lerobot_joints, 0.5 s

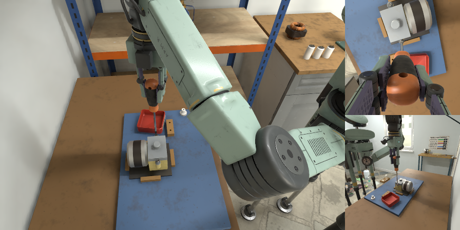R joints -24 113 64 87 67 115 42, 660 -196 260, 0 0 -100, 90 -43 0, 31. Torso joints 618. Camera 710 239 632, -16 -67 -73, -97 23 0
{"j1.pos": -23.5, "j2.pos": 112.7, "j3.pos": 64.1, "j4.pos": 86.6, "j5.pos": 66.7, "j6.pos": 115.2, "j7.pos": 41.8, "grip.pos": 26, "t1.pos": 618.1}

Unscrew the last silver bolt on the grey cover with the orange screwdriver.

{"j1.pos": -24.4, "j2.pos": 112.5, "j3.pos": 63.4, "j4.pos": 87.7, "j5.pos": 66.1, "j6.pos": 115.5, "j7.pos": 107.4, "grip.pos": 17, "t1.pos": 617.4}
